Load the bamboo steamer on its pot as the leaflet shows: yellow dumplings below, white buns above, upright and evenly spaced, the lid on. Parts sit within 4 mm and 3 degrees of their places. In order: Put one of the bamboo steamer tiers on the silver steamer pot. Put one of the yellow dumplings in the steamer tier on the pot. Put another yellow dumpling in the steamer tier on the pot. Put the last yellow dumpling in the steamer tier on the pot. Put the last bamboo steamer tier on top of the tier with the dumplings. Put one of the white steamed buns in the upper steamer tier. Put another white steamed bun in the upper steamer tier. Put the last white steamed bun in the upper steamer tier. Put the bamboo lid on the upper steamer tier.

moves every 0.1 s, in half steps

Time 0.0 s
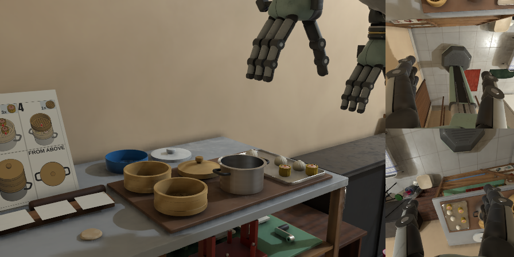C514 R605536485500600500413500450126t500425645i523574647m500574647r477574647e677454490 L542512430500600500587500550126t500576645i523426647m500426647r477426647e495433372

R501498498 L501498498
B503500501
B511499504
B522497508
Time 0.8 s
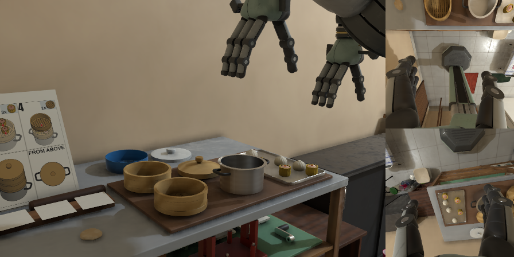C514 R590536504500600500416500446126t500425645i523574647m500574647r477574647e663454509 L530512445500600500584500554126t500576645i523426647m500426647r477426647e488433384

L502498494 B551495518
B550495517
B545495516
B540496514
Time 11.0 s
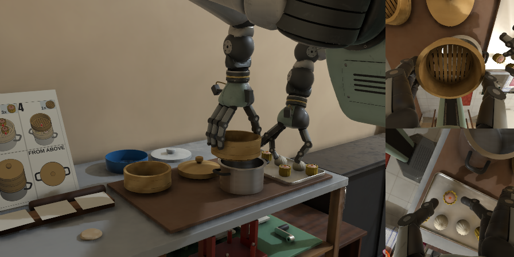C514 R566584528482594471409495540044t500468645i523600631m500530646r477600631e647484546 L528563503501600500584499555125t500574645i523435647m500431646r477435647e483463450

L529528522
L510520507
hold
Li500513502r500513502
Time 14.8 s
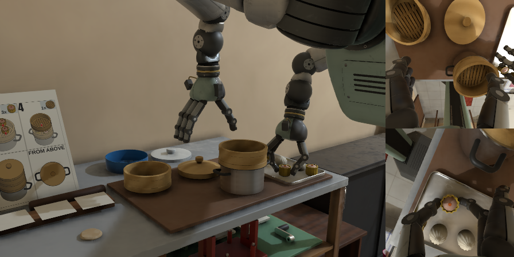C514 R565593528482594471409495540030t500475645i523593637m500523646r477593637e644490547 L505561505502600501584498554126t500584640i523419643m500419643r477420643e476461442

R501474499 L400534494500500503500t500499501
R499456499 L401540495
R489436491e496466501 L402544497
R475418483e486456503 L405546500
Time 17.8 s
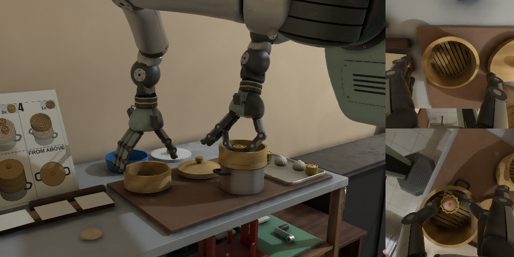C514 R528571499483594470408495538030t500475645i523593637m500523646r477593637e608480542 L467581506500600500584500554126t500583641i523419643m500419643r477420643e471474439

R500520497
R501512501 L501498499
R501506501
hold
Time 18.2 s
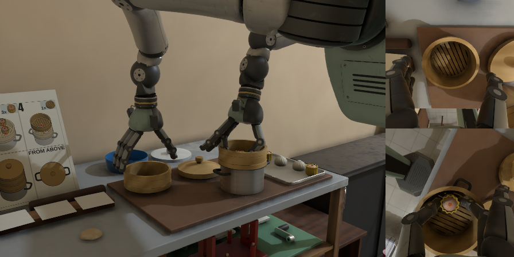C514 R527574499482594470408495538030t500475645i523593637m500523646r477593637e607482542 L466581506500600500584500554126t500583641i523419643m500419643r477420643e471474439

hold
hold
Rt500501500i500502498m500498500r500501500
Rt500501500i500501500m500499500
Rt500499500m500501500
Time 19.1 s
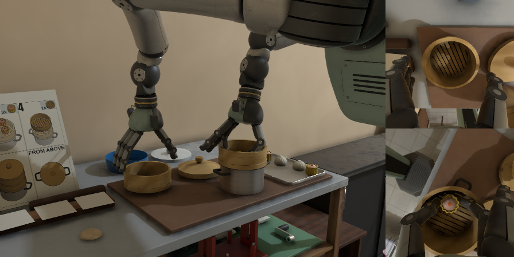C514 R527574499482594470408495538033t500473645i523592638m500524647r477592638e607483542 L466581506500600500584500554126t500583641i523419643m500419643r477420643e471474439

Ri500499500m500502500r500500501
R500498497m500503500r500501499
R500494497r500502499
R501482499
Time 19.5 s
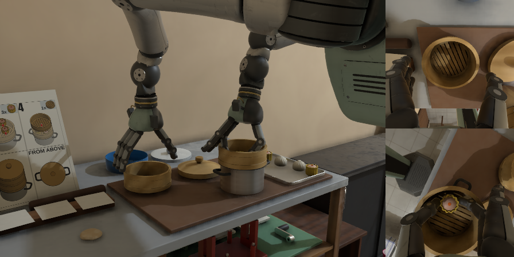C514 R527573499482594470408495538034t500473645i523588641m500524646r477591638e607482542 L466581506500600500584500554126t500583641i523419643m500419643r477420643e471474439

R507464502500498500500m500504500
R524446513500488500500e521458505
R549434531500472500500i500508495m500501500r500503498
R574434542500460500500i500509494r500506495
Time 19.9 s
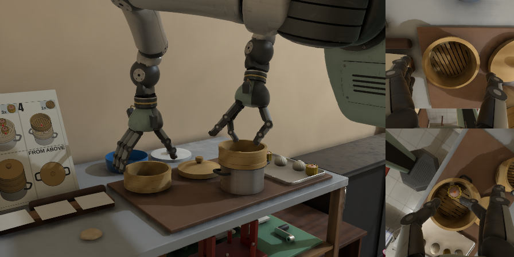C514 R534561503486594468403495525037t500473645i523589640m500527646r477594636e613474543 L466581506500600500584500554126t500583641i523419643m500419643r477420643e471474439

R592442550500452500500i500513490m500499500r500507494
R602460554501446499500i500509493
R609480553501444499500e557462501
R609504553500444497500i500504496e548474501
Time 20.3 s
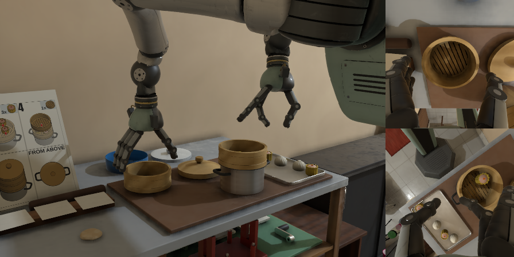C514 R557554515499594466401494486036t500473645i523600632m500527646r477596635e628465544 L467581506500600500584500554126t500583641i523419643m500419643r477420643e471474439

R602524554499444499500e533488499
R590548550500442497500
R574570542501444499500i500504496
R562584535501446499500i500504496
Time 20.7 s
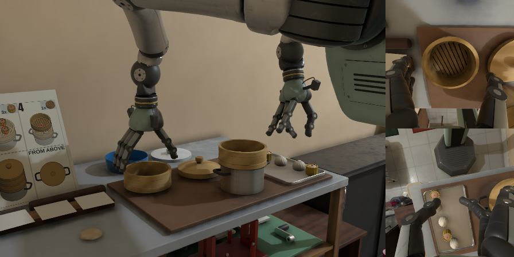C514 R575567525514594468415494447036t500473645i523599633m500526646r477596635e633465545 L467581506500600500584500554126t500583641i523419643m500419643r477420643e471474439

R556590532501450499500i500504496
R546584525501458499500e473528504
R529566516500474500500e477524502
R514542509501486501500
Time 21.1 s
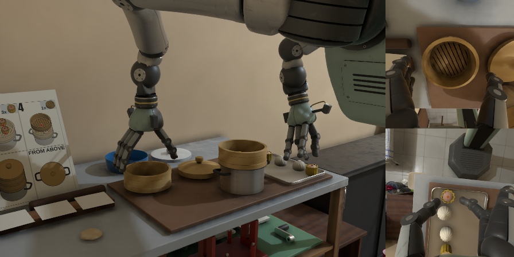C514 R584583530522594472432494427036t500473645i523598633m500526646r477596635e629471546 L467581506500600500584500554126t500583641i523419643m500419643r477420643e471474439

Ri500504496
R501500499
R501498499501500499500
hold
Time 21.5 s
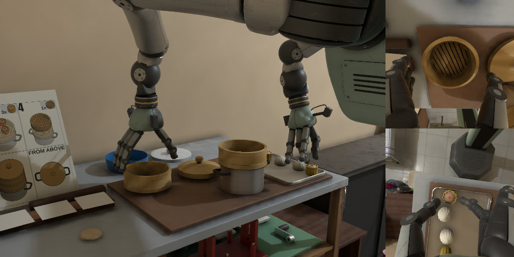C514 R584584531522594474433495426036t500473645i523598633m500526646r477596635e628472546 L467581506500600500584500554126t500583641i523419643m500419643r477420643e471474439

R500498497i500504496
R501502496t500496500m500503500
R501510496m500504500
R503520494t500496500i500506494
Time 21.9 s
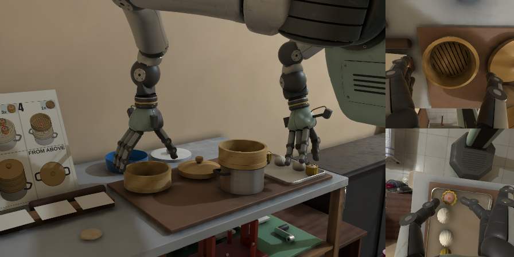C514 R584586530523594474433495426041t500470645i523598633m500529646r477596635e628473546 L467581506500600500584500554126t500583641i523419643m500419643r477420643e471474439

R503528494e499536504
R503530497e503542506
R503526497i500504496e497530503
R500516497e493514501
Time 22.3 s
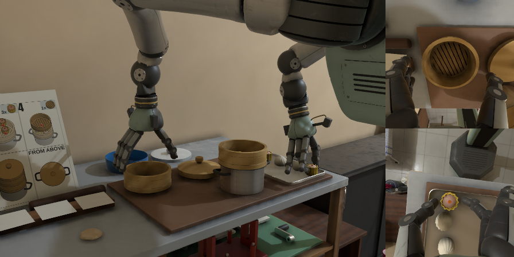C514 R585592530523594473433495426044t500469645i523599632m500530646r477596635e628480547 L467581506500600500584500554126t500583641i523419643m500419643r477420643e471474439

Re492502500
hold
hold
Ri500504496
Rt500504500m500497500r500507494
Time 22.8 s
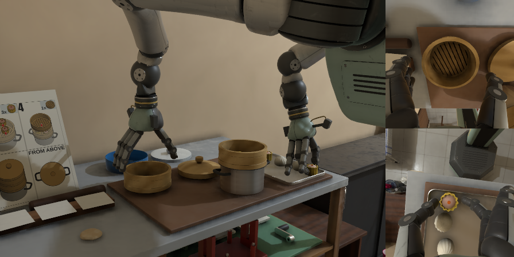C514 R584592530522594474433495426044t500468645i523598633m500530646r477596635e628480547 L467581506500600500584500554126t500583641i523419643m500419643r477420643e471474439

Rt500507500m500493500
Rt500510500m500490500r500506495
Rt500505500m500495500
Rt500505500m500495500
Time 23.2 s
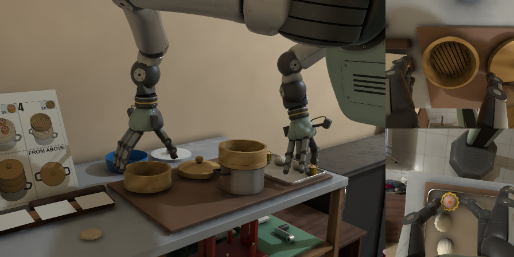C514 R584592530522594474433495426031t500475645i523598633m500524647r477602629e628480547 L467581506500600500584500554126t500583641i523419643m500419643r477420643e471474439

Rt500502499i500504497m500497499
Rt500503499i500502498m500496499r500498502
Ri500500499r500496503
Ri500498501r500496504
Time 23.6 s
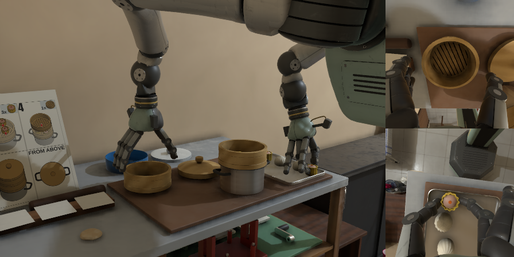C514 R584592530522594474433495426030t500476645i523599632m500524647r477600632e628480547 L467581506500600500584500554126t500583641i523419643m500419643r477420643e471474439

R500496497i500495504
R497482497i500497503r500496503
R494462497500498500500i500496503
R483440491500488500500
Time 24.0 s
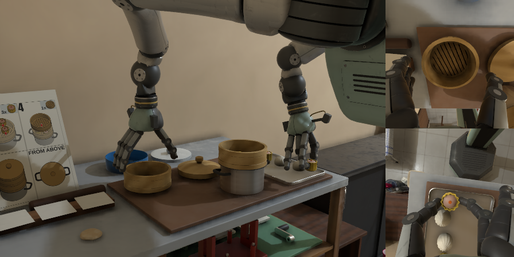C514 R584589530523594474434495425030t500476645i523596635m500524647r477596635e628478546 L467581506500600500584500554126t500583641i523419643m500419643r477420643e471474439

R462420478500476500500i500498502r500497502
R445406469500468500500
R438402462500462500500e426418469
R438400462500460500500t500502499i500501499e420408457
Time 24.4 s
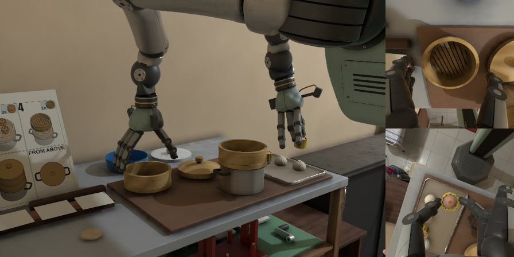C514 R572567524528594481456495411030t500476645i523594636m500524647r477593636e618464543 L466581506500600500584500554126t500583641i523419643m500419643r477420643e471474439

R443398466500460500500i500503498e425402445
R440398466499460499500e426408435
R433400465499460499500e422410419
R420420460500460500500e415428412
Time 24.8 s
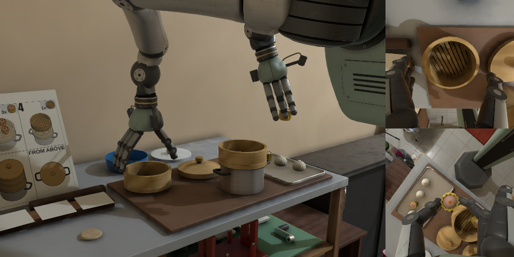C514 R557546517533594490484495401030t500475645i523595636m500524647r477593636e602444529 L467581506500600500584500554126t500583641i523419643m500419643r477420643e471474439

R408450453500458500500e404460412
R409494452500460500500e402500425
R423542460500468500500e411534445
R450578474500480500500e428560475
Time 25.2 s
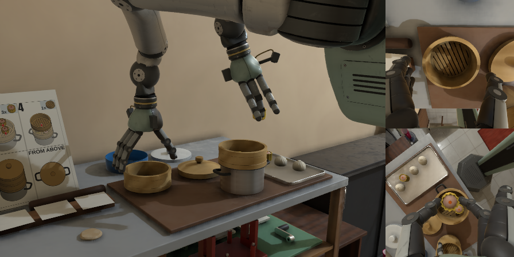C514 R539548508535594499511495401030t500475645i523596635m500524647r477593636e582441513 L466581506500600500584500554126t500583641i523419643m500419643r477420643e471474439

R482598487e453574506
R503592497500498503500
R508572500
R506544500
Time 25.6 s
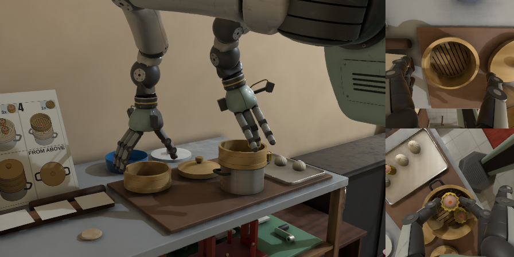C514 R538566507535594499513494401030t500475645i523596635m500524647r477593636e575454515 L467581506500600500584500554126t500583641i523419643m500419643r477420643e471474439

R501518499
hold
hold
hold
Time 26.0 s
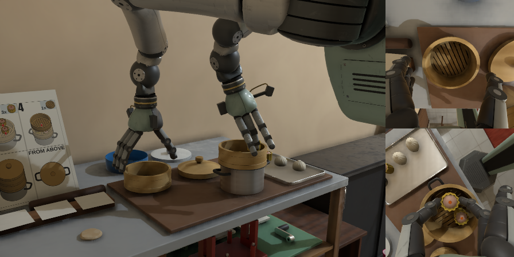C514 R537567507535594500513495401030t500475645i523596635m500524647r477593636e575456515 L466581506500600500584500554126t500583641i523419643m500419643r477420643e471474439

hold
hold
R506498500
R507498502
hold
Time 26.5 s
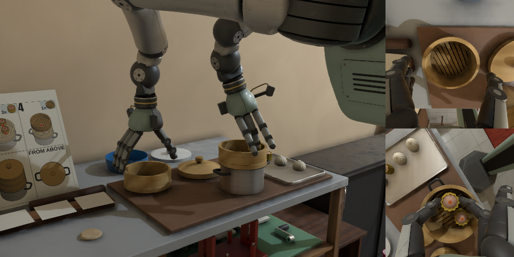C514 R538567507535594500513495401030t500475645i523596635m500524647r477593636e575456515 L466581506500600500584500554126t500583641i523419643m500419643r477420643e471474439

R503498500
hold
R503500500
R503512500
R503524503
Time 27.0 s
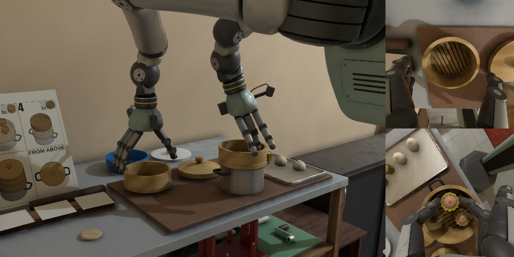C514 R538568507535594500513495401030t500475645i523596635m500524647r477593636e575457515 L466581506500600500584500554126t500583641i523419643m500419643r477420643e471474439

R503526503
R503522500
R503514497
R504506496
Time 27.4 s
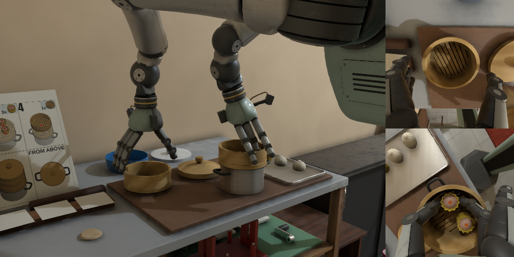C514 R538573508535594500513495401030t500475645i523596635m500524647r477593636e574460516 L466581506500600500584500554126t500583641i523419643m500419643r477420643e471474439

R503502497
hold
hold
hold
Rt500501500i500501499m500498499
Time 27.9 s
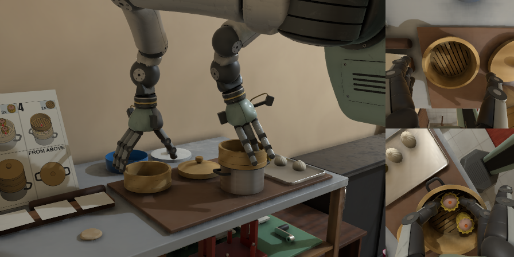C514 R538574507535594500513495401030t500475645i523595635m500523647r477593636e574461516 L466581506500600500584500554126t500583641i523419643m500419643r477420643e471474439

Rt500499500i500501500m500499500
Rm500501500
Rt500499500i500501499m500501500
Rt500499500m500502500
Rt500498500i500498502
R503498500i500498502
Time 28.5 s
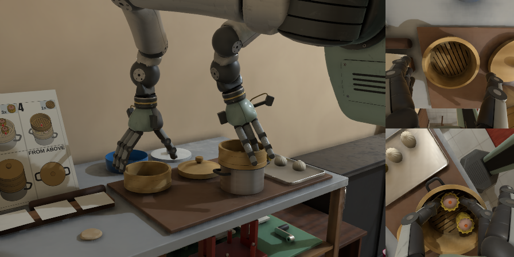C514 R538574507535594500513495401033t500474645i523596635m500525647r477593636e574461516 L466581506500600500584500554126t500583641i523419643m500419643r477420643e471474439

R503494500t500498500i500499501
R503482500i500501499
R500464500r500501499
R503444506500496500500i500505496r500505496
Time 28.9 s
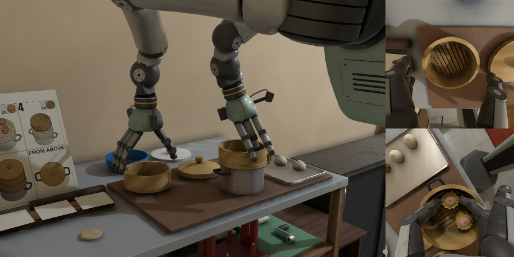C514 R537570508534594500513495401036t500472645i523594636m500526647r477593636e574458516 L466581506500600500584500554126t500583641i523419643m500419643r477420643e471474439

R508428517500486500500i500507494r500507495
R516436537500466500500r500507495e517442483
R526464561500442500500r500505496
R534490576500430500500i500504496e524472505
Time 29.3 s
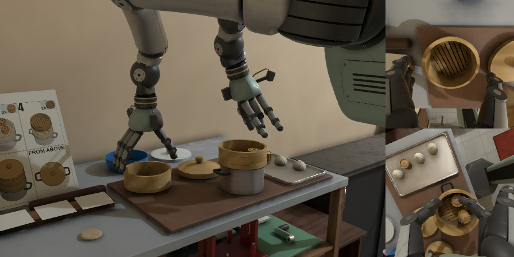C514 R540558516533594508538495408036t500472645i523598633m500526647r477601630e579446513 L466581506500600500584500554126t500583641i523419643m500419643r477420643e471474439

R537504578500426500500r500501499e532490525
R537518576500424500500i500503498r500502498e537508542
R535530571500424500500e543524553
R534542567501424501500i500504496r500503497e551538562
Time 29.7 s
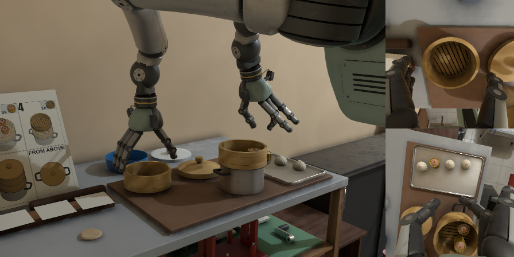C514 R547562533524594524582494442036t500472645i523599632m500526647r477600631e588447522 L466581506500600500584500554126t500583641i523419643m500419643r477420643e471474439

R531548567501424501500i500504497e557548565
R530548568501424501500e572560572
R530548568501424501500e593574577
R528548564500426500500e602582568
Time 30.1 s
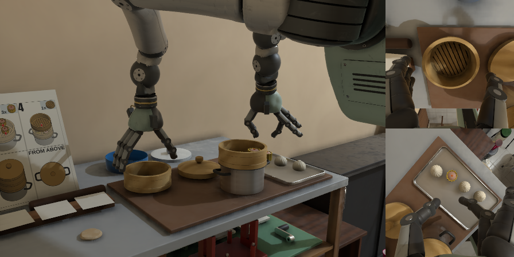C514 R553572548506594533600495496036t500472645i523602629m500526647r477600631e605458537 L466581506500600500584500554126t500583641i523419643m500419643r477420643e471474439

R527546563500430500500e605578554
R522542554501442501500e590572538
R515538536501460501500e560556522
R508528520501478501500
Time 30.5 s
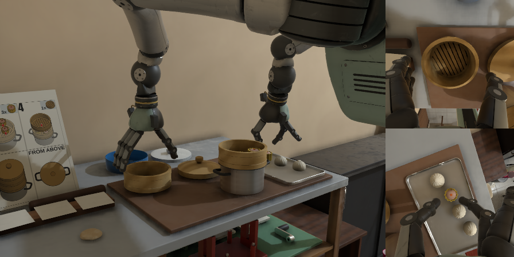C514 R558582559492594533593494537036t500472645i523602629m500526647r477600631e624473545 L467580506500600500584500554126t500583641i523419643m500419643r477420643e471474439

R501512507501492501500
R500500500
L500498497
hold
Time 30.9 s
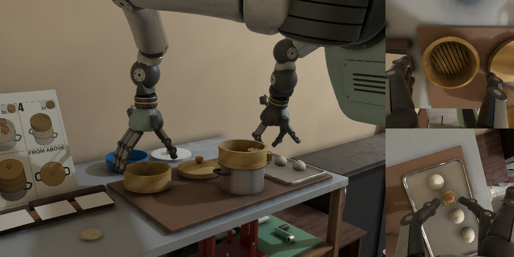C514 R558584561491594533591495540036t500472645i523602629m500526647r477600631e625474546 L466581506500600500584500554126t500583641i523419643m500419643r477420643e471474439

hold
R500498497
R499498496
R497498494
hold
